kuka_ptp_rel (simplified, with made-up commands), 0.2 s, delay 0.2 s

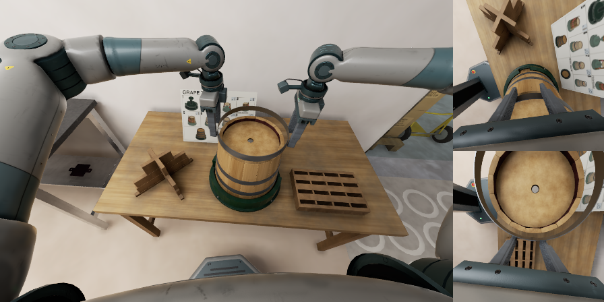R joints 102 53 -103 118 95 -82 -12, 533 -274 334, 0 2 -100, 97 -25 -1, 61. L joints 96 15 -97 93 -84 84 152, 604 -4 336, 0 -2 -100, 97 -26 0, 61. Torso joints 788. Base. Head -5 52. Camera 132 -8 786, 62 -5 -79, -8 -100 0

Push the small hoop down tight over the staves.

R: PTP_REL {A1 -2.31, A2 -0.12, A3 -0.64, A4 -0.09, A5 -2.43, A6 1.58, A7 0.37}
R: GRIP(60.6)
L: PTP_REL {A1 -1.49, A2 -0.07, A3 -0.85, A4 -0.01, A5 -1.52, A6 -1.18, A7 0.17}
L: GRIP(60.2)
